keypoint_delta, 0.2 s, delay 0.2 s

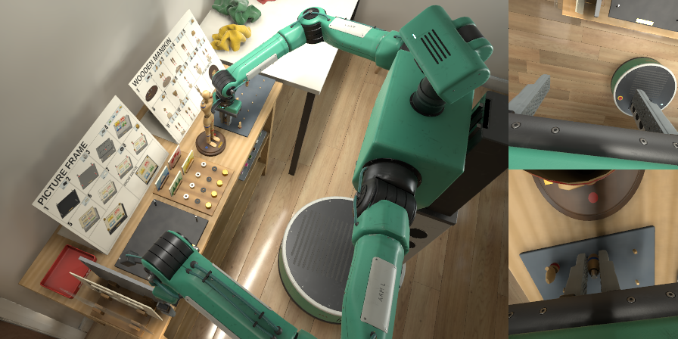R -61 1223 926, -1 100 -1, -92 0 40, 15. L -123 886 212, 0 100 0, 36 0 93, 110. Base. Camera 1252, 3 86 50, 100 -4 0

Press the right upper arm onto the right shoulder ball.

R498428498488499507516499494 L500500500500500500500500500 B500500500
